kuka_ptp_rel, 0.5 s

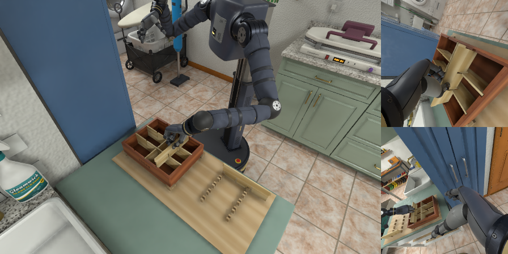R joints 41 36 -20 133 -115 81 -95, 449 -58 405, -8 84 -54, 99 1 -13, 96, tips 15 -12 123, 21 106 124, 4 106 125, -13 107 122, -28 104 102. L joints 2 51 7 94 82 -69 -87, 501 432 123, 41 15 -90, -29 96 2, 0, tips 17 -41 122, 21 -57 124, 3 -53 122, -10 -40 66, -21 -39 60. Torso joints 790. Base. Camera 630 998 809, -25 -67 -70, -94 33 1

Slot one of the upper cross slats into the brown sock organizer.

L: PTP_REL {A1 0.00, A2 -0.67, A3 -0.56, A4 -1.74, A5 0.04, A6 0.45, A7 -1.64}
